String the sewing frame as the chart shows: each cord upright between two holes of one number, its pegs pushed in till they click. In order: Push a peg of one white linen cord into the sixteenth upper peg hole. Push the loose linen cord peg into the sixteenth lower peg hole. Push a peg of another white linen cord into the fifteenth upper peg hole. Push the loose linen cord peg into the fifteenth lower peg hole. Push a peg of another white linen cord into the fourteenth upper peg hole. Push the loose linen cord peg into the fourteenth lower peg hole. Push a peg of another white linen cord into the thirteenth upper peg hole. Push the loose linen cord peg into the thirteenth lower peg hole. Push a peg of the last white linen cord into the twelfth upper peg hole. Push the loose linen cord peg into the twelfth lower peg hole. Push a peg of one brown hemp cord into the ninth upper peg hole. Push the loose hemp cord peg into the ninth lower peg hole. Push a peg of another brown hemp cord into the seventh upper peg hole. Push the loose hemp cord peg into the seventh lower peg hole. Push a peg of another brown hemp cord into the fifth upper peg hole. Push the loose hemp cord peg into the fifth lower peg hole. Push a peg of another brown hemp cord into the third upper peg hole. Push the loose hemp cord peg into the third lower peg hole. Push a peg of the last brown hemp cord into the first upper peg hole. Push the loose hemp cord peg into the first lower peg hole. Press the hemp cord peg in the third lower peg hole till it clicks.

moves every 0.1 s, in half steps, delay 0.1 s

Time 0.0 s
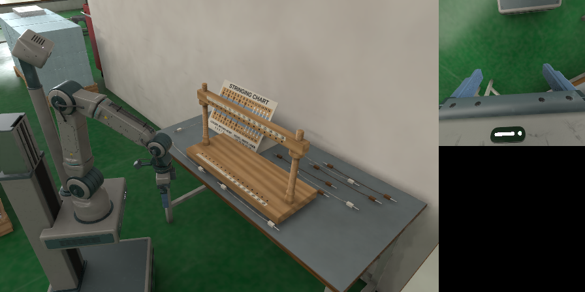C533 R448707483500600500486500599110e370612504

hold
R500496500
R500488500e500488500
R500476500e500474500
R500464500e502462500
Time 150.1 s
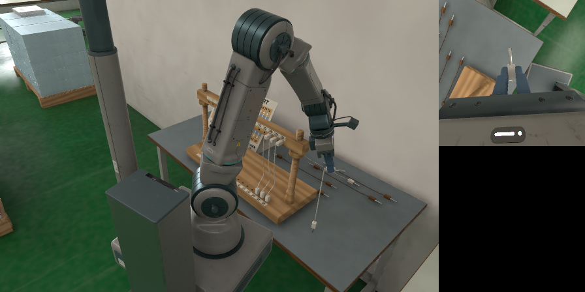C533 R588651453533594491473500404013e521539412

R496512498500498500500
R494516497500496500500
R492520497500496500500
R492524497500496500500
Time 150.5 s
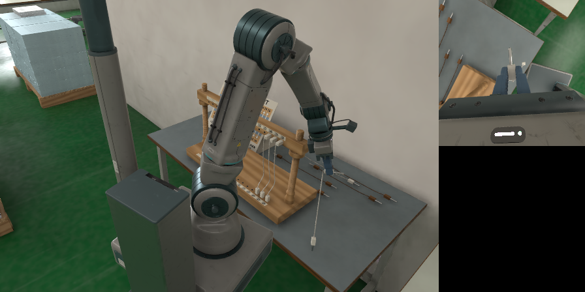C533 R587654453533594491475500403013e521539412

R492524497
R491524495500496500500
R491522495500496500500
R494518497
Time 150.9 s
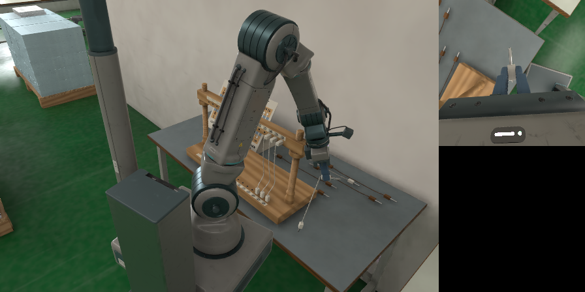C533 R585659452533594492478500403013e524540413

R496514498500498500500
R496510500
hold
hold
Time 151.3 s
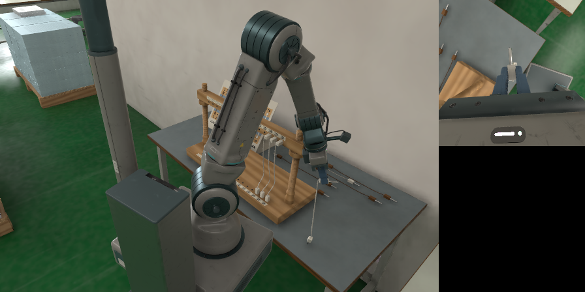C533 R584662452533594493479500402013e525541413

hold
hold
hold
hold
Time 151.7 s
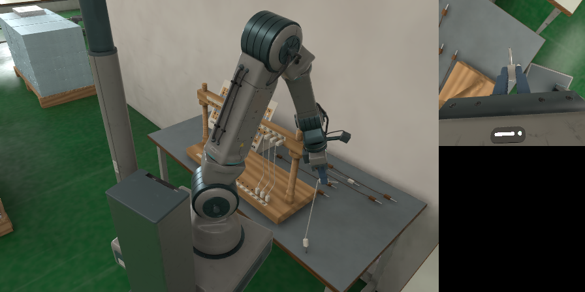C533 R584662452533594493479500402013e525541413

hold
hold
hold
hold
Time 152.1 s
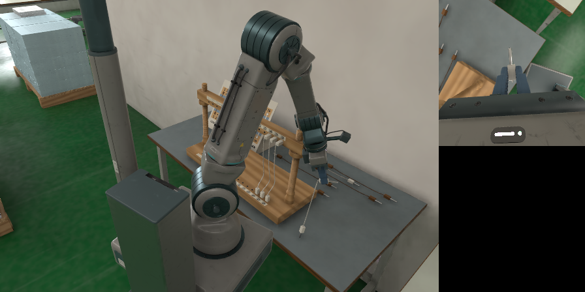C533 R584662452533594493479500402013e525541413

hold
hold
hold
hold
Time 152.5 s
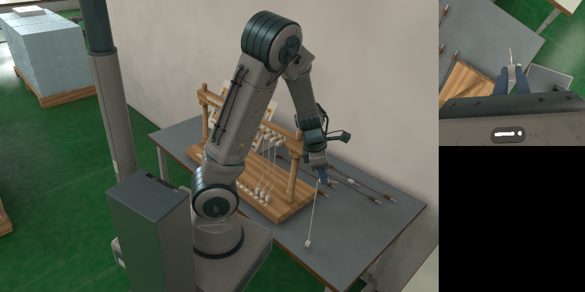C533 R584662452533594493479500402013e525541413

hold
hold
hold
hold
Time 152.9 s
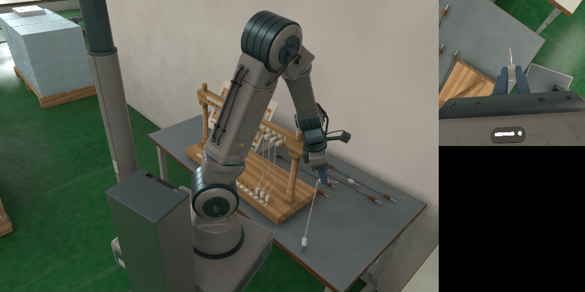C533 R584662452533594493479500402013e525541413

hold
hold
hold
hold
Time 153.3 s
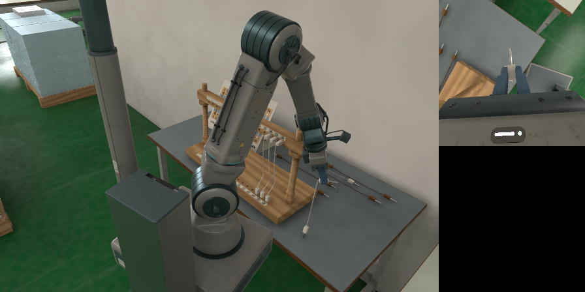C533 R584662452533594493479500402013e525541413

hold
hold
hold
hold
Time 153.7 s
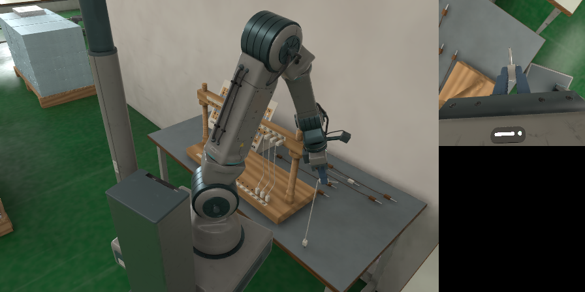C533 R584662452533594493479500402013e525541413

hold
hold
hold
hold
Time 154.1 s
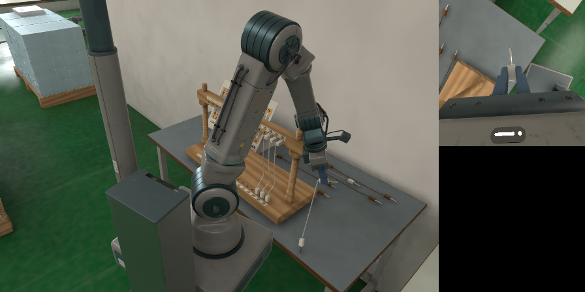C533 R584662452533594493479500402013e525541413

hold
hold
hold
hold
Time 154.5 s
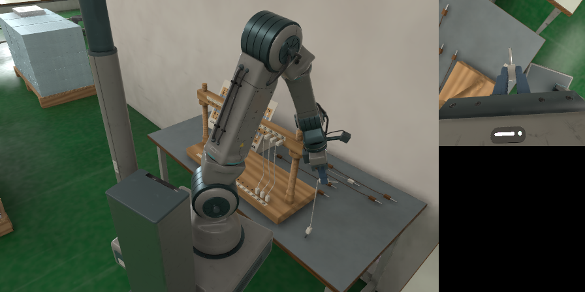C533 R584662452533594493479500402013e525541413

hold
hold
hold
hold
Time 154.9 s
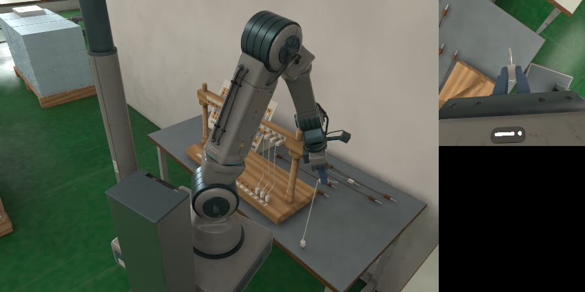C533 R584662452533594493479500402013e525541413

hold
hold
hold
hold
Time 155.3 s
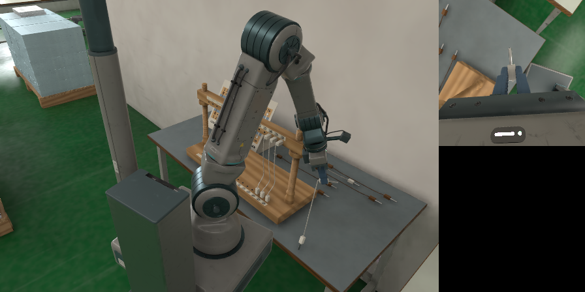C533 R584662452533594493479500402013e525541413

hold
hold
hold
hold
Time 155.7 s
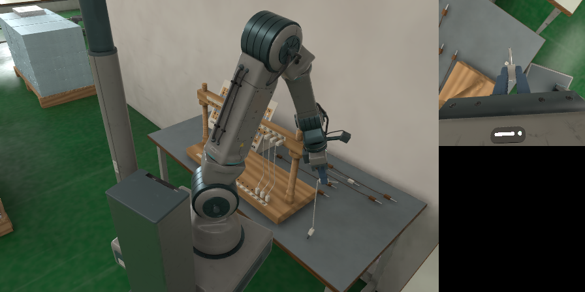C533 R584662452533594493479500402013e525541413

hold
hold
hold
hold
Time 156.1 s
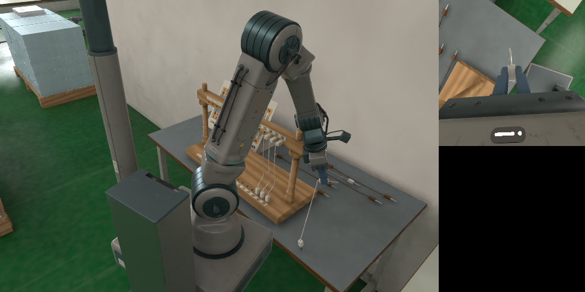C533 R584662452533594493479500402013e525541413

hold
hold
hold
hold
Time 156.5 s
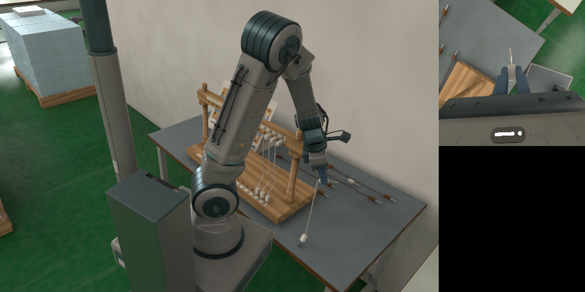C533 R584662452533594493479500402013e525541413

hold
hold
R500500502
hold
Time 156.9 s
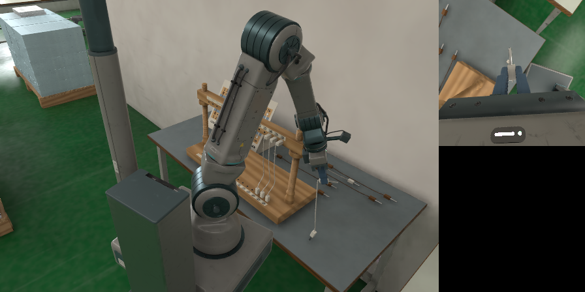C533 R584662452533594493479500402013e525541413

R501500506
R501500508500498500500
R499500510
R497498512500498500500
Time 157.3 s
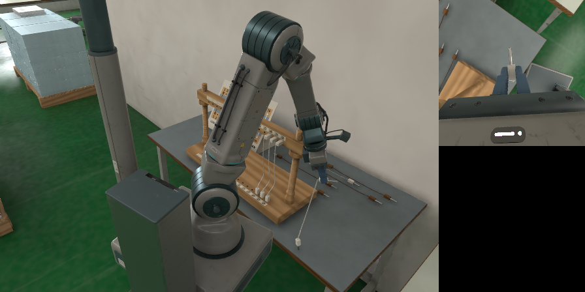C533 R584662454533594493480500402013e526541414

R491498513500498500500
R485498512500496500500
R479498510500494498500
R473496511500492500500
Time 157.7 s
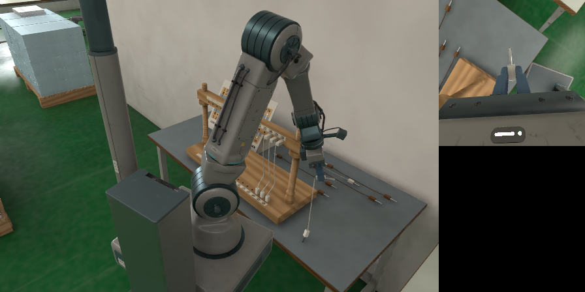C533 R582662456534594494482500402013e525541414

R466494516500490500500
R460494521500488500500
R454496523500484500500
R453496525500482500500
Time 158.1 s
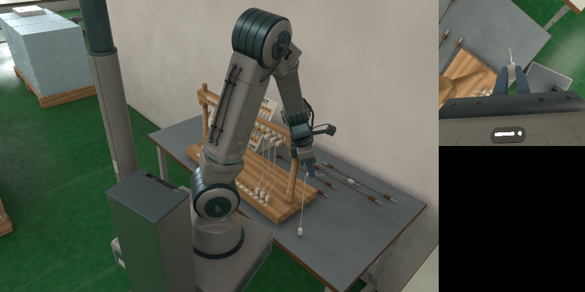C533 R573661460535594497491500400013e519539415

R447498530500478500500
R442498537500476502500
R440498541500474502500
R441498545500474500500
